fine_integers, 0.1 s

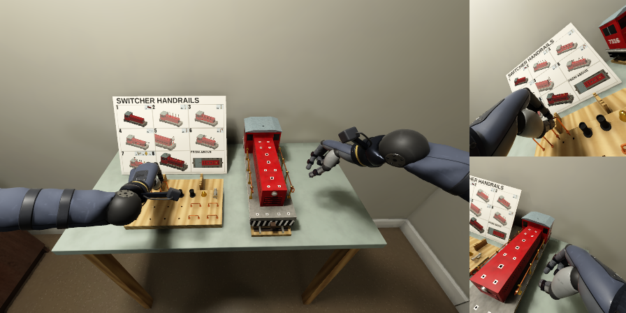R 535 -231 977, 4 42 -90, 100 0 5, 4, tips 15 32 125, 16 60 125, 6 43 74, -10 40 66, -21 39 59. L 571 227 898, 47 0 -88, -88 -12 -47, 0, tips 15 -40 124, 16 -54 126, 6 -44 66, -10 -41 60, -21 -40 54. Base. Camera 135 -2 1375, 76 -2 -65, -2 -100 0
53507,-23074,97691,-19874,-20087,-4931,439,1537,3245,12485,1580,6035,12544,649,4332,7421,-959,3976,6643,-2098,3939,5937,57106,22745,89772,-20779,18318,-5179,0,1471,-4020,12441,1622,-5371,12606,624,-4354,6604,-983,-4103,5964,-2108,-3995,5408,0,0,0

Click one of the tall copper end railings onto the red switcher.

53499,-23075,97695,-19875,-20088,-4931,437,1546,3225,12411,1533,6000,12534,644,4353,7367,-963,3975,6651,-2082,3941,5945,56909,22299,90307,-20779,18320,-5175,11,1531,-4750,12228,1691,-4702,12363,621,-4357,6596,-993,-4121,5945,-2075,-3994,5398,0,3,-1
